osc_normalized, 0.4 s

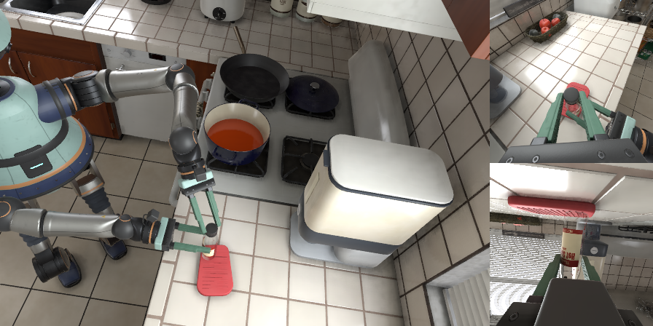R 639 279 100, 70 71 -5, -72 70 -1, 40. L 635 284 187, 71 -10 -70, -15 -99 0, 31. Camera 943 20 981, -41 46 -79, 62 78 13

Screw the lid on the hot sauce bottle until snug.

[0.000, 0.000, 0.000, 0.000, 0.000, 0.000, 0.96, 0.007, 0.016, -0.004, -0.005, 0.010, -0.586, 1.00]
